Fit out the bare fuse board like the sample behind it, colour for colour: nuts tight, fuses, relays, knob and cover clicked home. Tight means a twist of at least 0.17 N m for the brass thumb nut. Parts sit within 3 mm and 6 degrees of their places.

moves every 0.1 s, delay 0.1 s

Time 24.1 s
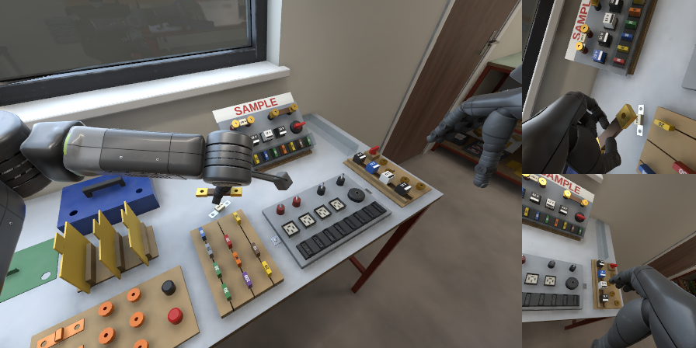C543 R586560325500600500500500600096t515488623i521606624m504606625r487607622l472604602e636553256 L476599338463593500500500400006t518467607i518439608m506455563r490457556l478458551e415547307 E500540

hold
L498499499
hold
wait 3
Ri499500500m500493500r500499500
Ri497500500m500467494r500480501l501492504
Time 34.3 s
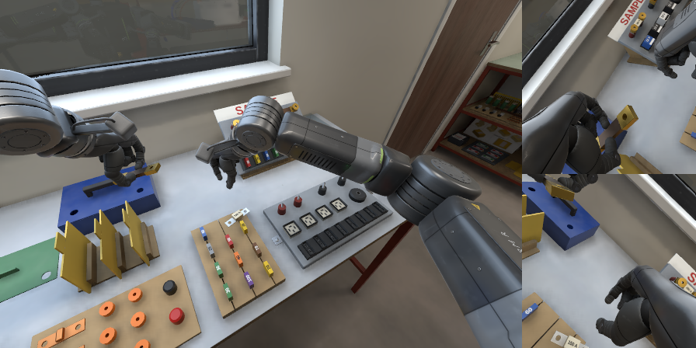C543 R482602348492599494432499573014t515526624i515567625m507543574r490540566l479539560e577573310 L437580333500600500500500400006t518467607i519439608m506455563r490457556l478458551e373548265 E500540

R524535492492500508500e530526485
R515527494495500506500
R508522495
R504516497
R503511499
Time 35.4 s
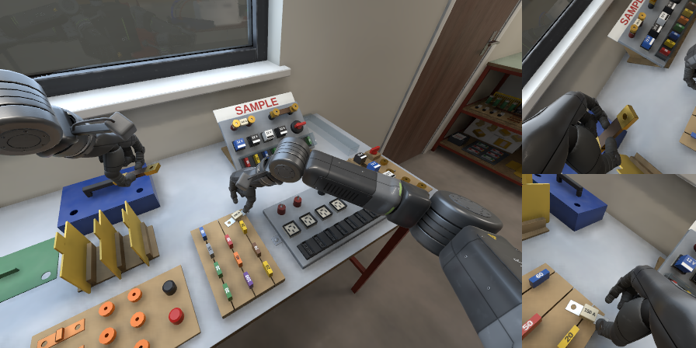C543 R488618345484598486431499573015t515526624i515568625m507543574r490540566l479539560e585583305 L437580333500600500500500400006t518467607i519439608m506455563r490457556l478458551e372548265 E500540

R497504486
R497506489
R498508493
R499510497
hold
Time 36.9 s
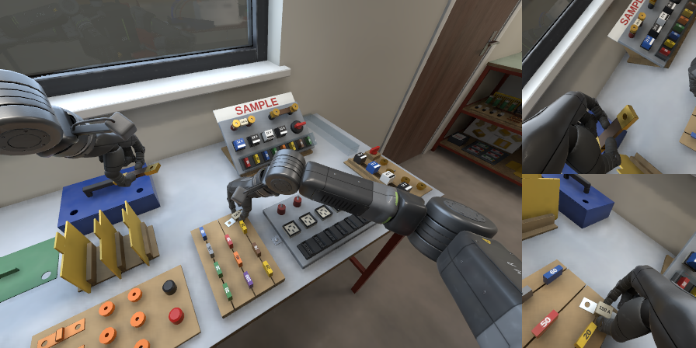C543 R486622341484598486431499573008t515530625i515561625m507543574r490540566l479539559e585586304 L437580333500600500500500400006t518467607i519439608m506455563r490457556l478458551e372548265 E500540

Rt502519494i503484494l501500497
Ri503484494m500500497r500500497
Rm500500497r500500497l501501497
Rm500500497
Rm500500497r500500497
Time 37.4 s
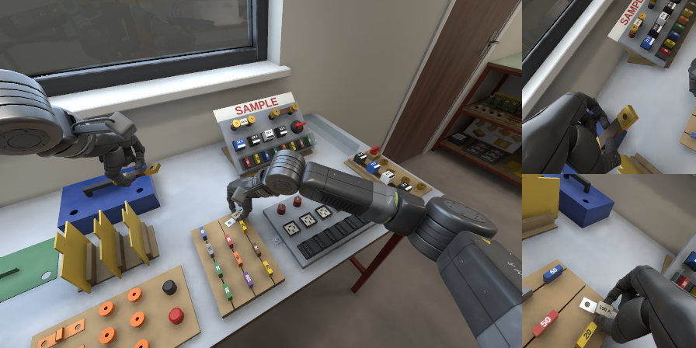C543 R486622341484598486431499573006t515531624i516561625m507544569r490540561l479540555e585586304 L437580333500600500500500400006t518467607i519439608m506455563r490457556l478458551e372548265 E500540

Rm500500497r500501497l500500498
R501493499500501500500
R501481499m500500497r500501498l500500498
R500464499500502500500t501515496i501486496m500500497r500501498l500501498
R500449499500503500500t501509498i501491498e498473510
R502439499500504500500t501507498i501493498m500501498r499501499e497467511
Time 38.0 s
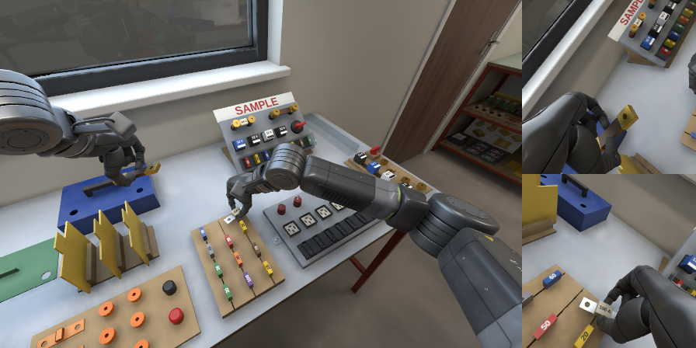C543 R486614341484598486433500574006t515531624i515561625m507544564r490541557l479541552e585581306 L437580333500600500500500400006t518467607i519439608m506455563r490457556l478458551e372548265 E500540

R504437499500504500500r499502499l500501500e498465510
R513446498500507500500m500501500
R527461497500512500500r500501500
R542479496500517500500
R552492495500519500500t501509498i501492498
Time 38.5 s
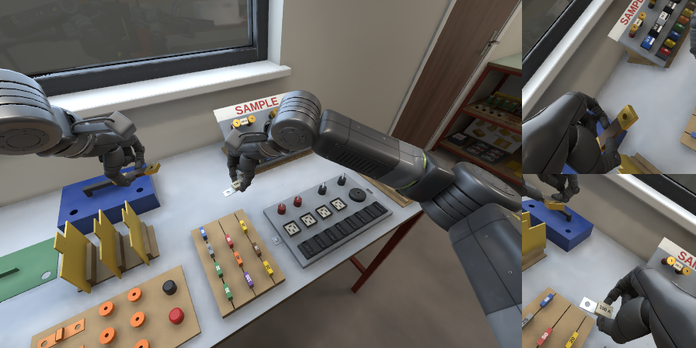C543 R493590340482598489443499582007t515531624i516561625m507545563r490543556l478542551e590568306 L437580333500600500500500400006t518467607i519439608m506455563r490457556l478458551e373548265 E500540

R557498493500520500500t501511497i501490497
R559498493500520500500t501512496i502488496
R559498494500521500500t501514496i502486495e542496472
R558498496499521500500t501515496i502484495m500500499r500500499e539494471
R554498497499520500500t502517495i503483494
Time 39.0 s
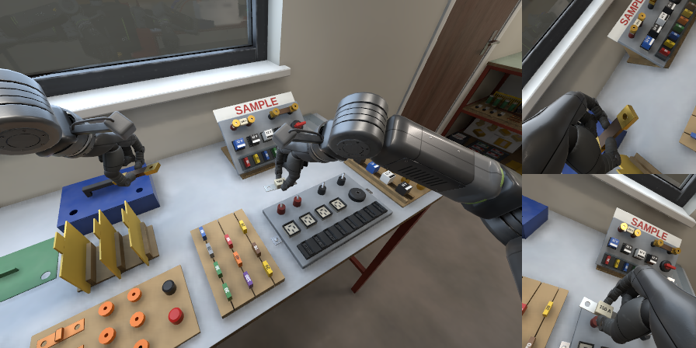C543 R520589338479598496474499597007t516531624i515561625m507545563r490543556l478542551e610568294 L437580333500600500500500400006t518467607i519439608m506455563r490457556l478458551e372548265 E500540

R548499496500519499500t501512497i502488496l500500499
R538503496500515499500t501510497i502490497
R528508498500510499500t501512497i502488496
R517515500t501507498i501492498
R507520499500501500500m500500501l501500501
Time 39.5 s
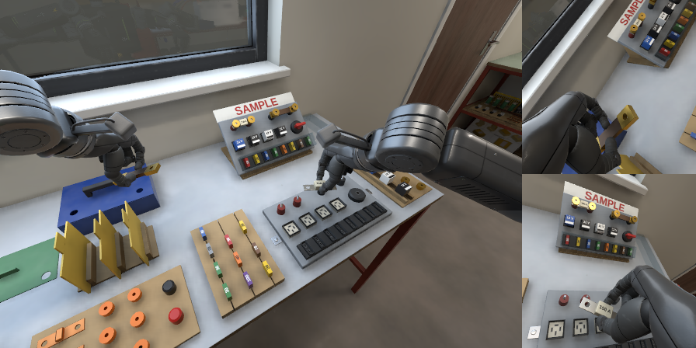C543 R539591338479598501499499600007t515531624i516561625m507545562r490543556l478542551e620568284 L437580333500600500500500400006t518467607i519439608m506455563r490457556l478458551e372548265 E500540

R502519499500500500500r500500501
R501516499
R502509500
R501504500
hold
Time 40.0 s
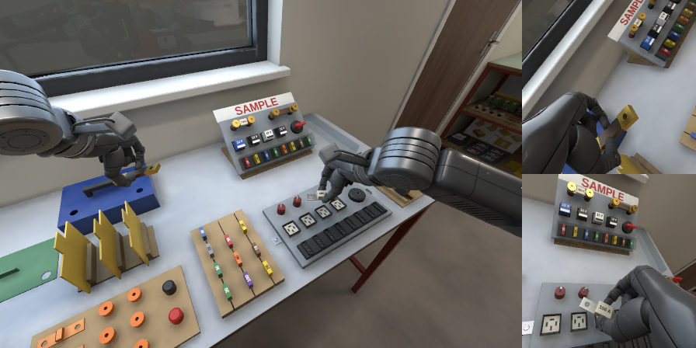C543 R540598338479598500500499600007t516531624i516561626m507545563r490543557l478542551e621571282 L437580333500600500500500400006t518467607i519439608m506455563r490457556l478458551e372548265 E500540

hold
hold
hold
B500495503
B500488509
B499478515
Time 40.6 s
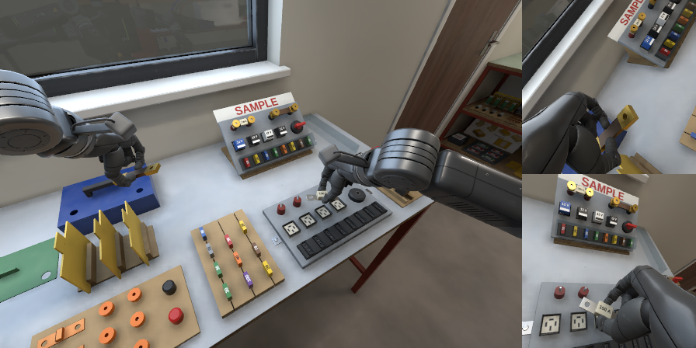C543 R540598338479598500500499600007t516531624i516561626m507545563r490543557l478542551e623571283 L437580333500600500500500400006t518467607i519439608m506455563r490457556l478458551e374548265 E500540

R505500499 B499469521
B499460526
B499453532
B499446537
B500441541
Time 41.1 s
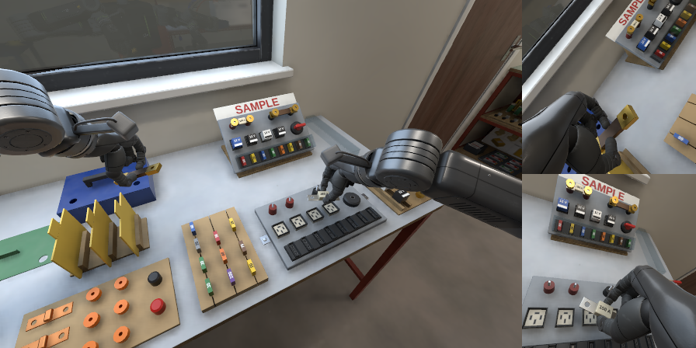C543 R541599338479598500500499600007t516531624i516561626m507545563r490543557l478542551e624571284 L438580333500600501500501400006t518467607i519439608m506455563r490457556l478458551e375548264 E500540

B500437543
B500433546
B500431548
B500430548
B500430548
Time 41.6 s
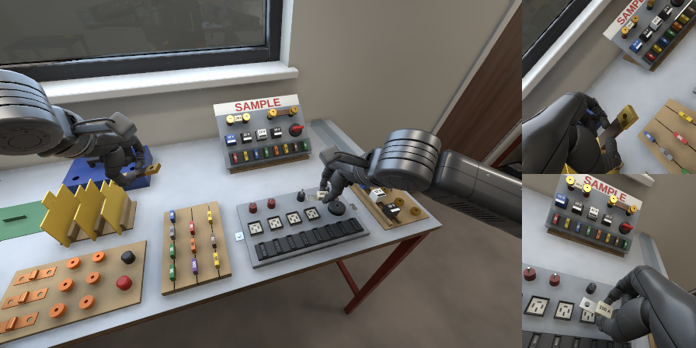C543 R540598338479598501500499600007t516531624i516561626m507545563r490543557l478542551e624571284 L437580333500600501500501400006t518467607i519439608m506455563r490457556l478458551e375548263 E500540

B500432546
B500434545
B500440541
B500445538
B499451534
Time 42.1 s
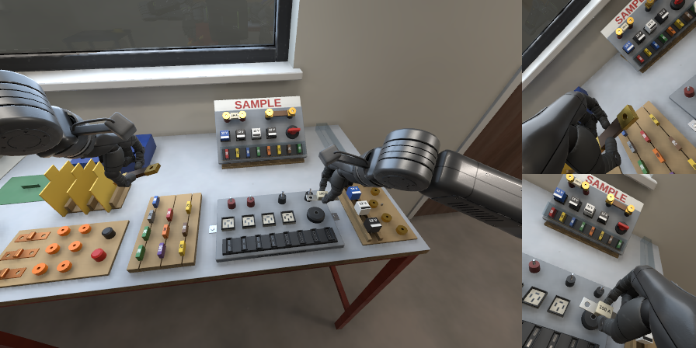C543 R540599338479598501499499600007t516531624i516561626m507545563r490543557l478542551e622571284 L437580333500600501500501400006t518467607i519439608m506455563r490457556l478458551e373548264 E500540

B499459529
B499467523
B499475517
B499484510
B500494504
